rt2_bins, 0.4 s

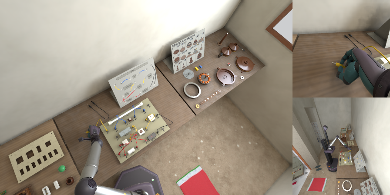R 621 243 21, 15 45 -88, 95 -32 0, 1, tips 18 34 106, 19 54 109, 7 44 67, -10 42 60, -22 41 54. Base. Camera 276 1 1323, 35 -21 -91, -31 -95 9

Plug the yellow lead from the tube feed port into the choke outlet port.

0 128 128 133 128 128 128 255 128 128 128 128 126 128 128 128 127 128 129 126 127 129 127 128 128 128
